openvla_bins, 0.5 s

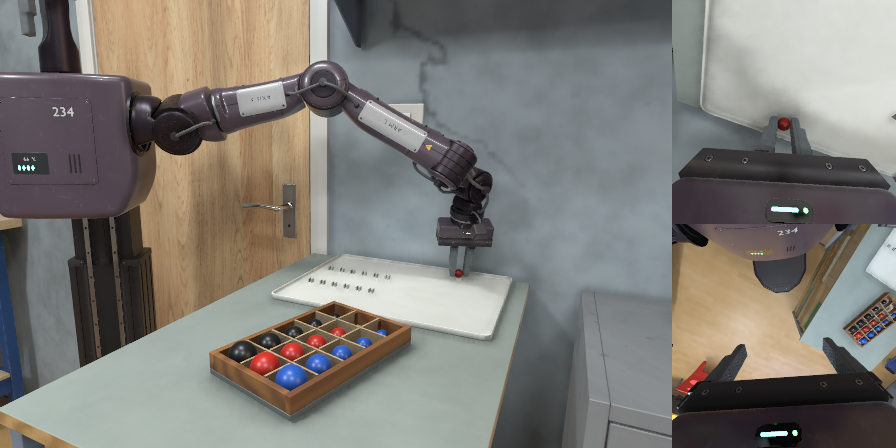R -499 -280 655, -1 98 21, 99 -1 10, 110. L 275 102 1035, 1 89 46, -100 -2 6, 18. Base. Camera 336, 1 -98 -21

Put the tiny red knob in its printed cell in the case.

128 128 128 128 128 128 255 123 98 116 128 132 129 0 128 128 128
